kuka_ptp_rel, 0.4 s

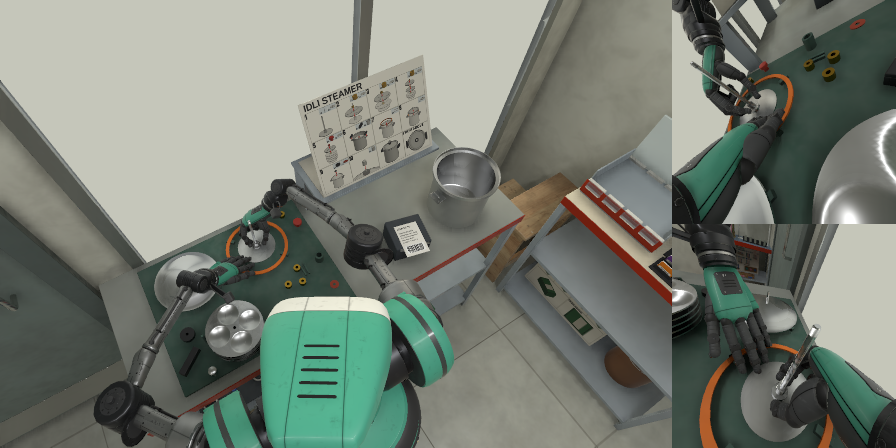R joints 82 13 -72 33 110 -72 -45, 626 -52 37, -32 17 -93, 48 88 0, 27, tips 15 26 125, 24 68 126, 6 68 126, -10 40 66, -21 39 60. L joints 75 43 -80 95 80 -54 -12, 528 83 8, -4 6 -100, -49 87 7, 28, tips 56 -104 74, 27 -140 101, 4 -153 102, -17 -145 98, -40 -121 88. Torso joints 230. Base. Camera -116 91 1252, 46 -28 -84, -52 -86 0

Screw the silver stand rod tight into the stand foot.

R: PTP_REL {A1 2.80, A2 -8.94, A3 1.29, A4 -17.56, A5 1.08, A6 -6.12, A7 -10.86}
R: GRIP(27.1)
L: PTP_REL {A1 0.03, A2 -0.08, A3 -0.02, A4 -0.02, A5 -0.06, A6 -0.04, A7 0.08}
L: GRIP(25.9)
